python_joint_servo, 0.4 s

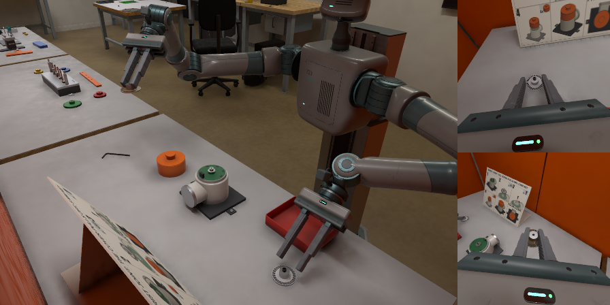R joints 84 28 -41 88 -110 80 8, 794 -101 328, 62 56 -56, 67 -74 0, 22. L joints 94 79 -106 131 -153 66 84, 620 464 41, 79 20 -59, 25 -97 0, 44. Torso joints 601. Base. Camera 1019 852 665, -43 -73 -52, -86 51 0
right.servo_j([1.463, 0.484, -0.719, 1.530, -1.913, 1.388, 0.135])
right.gripper.move(0.022)
left.servo_j([1.643, 1.372, -1.854, 2.278, -2.663, 1.144, 1.470])
left.gripper.move(0.044)
torso.move(0.601)
base.move(0.000, 0.000, 0.000)

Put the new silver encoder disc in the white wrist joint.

right.servo_j([1.462, 0.485, -0.719, 1.530, -1.913, 1.387, 0.134])
right.gripper.move(0.000)
left.servo_j([1.634, 1.361, -1.855, 2.257, -2.668, 1.130, 1.473])
left.gripper.move(0.038)
